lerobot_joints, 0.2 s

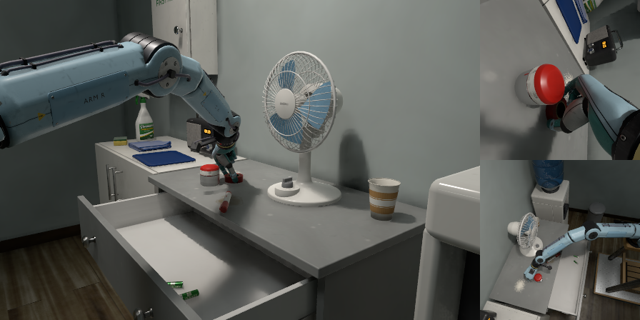R joints -19 69 18 51 12 24 -77, 991 382 165, 38 -6 -92, 16 99 0, 35, tips 15 9 125, 15 74 125, 6 44 68, -10 40 60, -21 39 54. Torso joints 581. Camera 340 -593 477, 57 80 -22, 81 -58 -1
{"j1.pos": -19.3, "j2.pos": 69.0, "j3.pos": 18.4, "j4.pos": 51.2, "j5.pos": 11.5, "j6.pos": 24.1, "j7.pos": -77.0, "grip.pos": 36, "thumb_x.pos": 15.0, "thumb_y.pos": 9.1, "thumb_z.pos": 124.7, "index_x.pos": 15.1, "index_y.pos": 74.4, "index_z.pos": 125.3, "middle_x.pos": 6.2, "middle_y.pos": 43.7, "middle_z.pos": 67.9, "ring_x.pos": -9.6, "ring_y.pos": 39.7, "ring_z.pos": 59.9, "little_x.pos": -21.0, "little_y.pos": 39.4, "little_z.pos": 54.0, "t1.pos": 580.5}

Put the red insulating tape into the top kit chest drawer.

{"j1.pos": -19.3, "j2.pos": 69.0, "j3.pos": 18.4, "j4.pos": 51.1, "j5.pos": 11.6, "j6.pos": 24.0, "j7.pos": -77.0, "grip.pos": 21, "thumb_x.pos": 17.1, "thumb_y.pos": 40.1, "thumb_z.pos": 118.7, "index_x.pos": 18.7, "index_y.pos": 45.7, "index_z.pos": 117.2, "middle_x.pos": 6.2, "middle_y.pos": 43.7, "middle_z.pos": 64.9, "ring_x.pos": -9.6, "ring_y.pos": 40.7, "ring_z.pos": 56.9, "little_x.pos": -21.1, "little_y.pos": 40.4, "little_z.pos": 52.0, "t1.pos": 580.5}
